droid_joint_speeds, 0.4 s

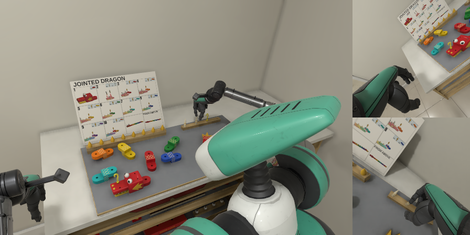R joints 125 70 -92 98 69 -73 47, 645 -373 102, 1 0 -100, 96 -29 2, 10, tips 15 29 125, 15 65 125, 6 43 74, -10 40 66, -21 39 60. L joints 86 91 -38 106 100 -78 -2, 522 404 172, 0 0 -100, -94 34 0, 49, tips 15 -15 125, 24 -79 126, 6 -78 125, -10 -40 66, -21 -39 60. Torso joints 80. Base. Camera -4 438 726, 60 -60 -53, -68 -73 6

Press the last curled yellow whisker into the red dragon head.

[-0.01, 0.07, -0.04, -0.49, 0.22, 0.23, -0.58, 0.90, 0.000, 0.000, 0.000, 0.000, 0.000, 0.000, 0.000, 0.000, 0.000, 0.000, 0.000, 0.000, 0.000, 0.000, 0.000, 0.00, 0.00, 0.00, 0.00, 0.00, 0.00, 0.00, 0.49, 0.000, 0.000, 0.000, 0.000, 0.000, 0.000, 0.000, 0.000, 0.000, 0.000, 0.000, 0.000, 0.000, 0.000, 0.000, 0.001, 0.000, 0.000, 0.000]
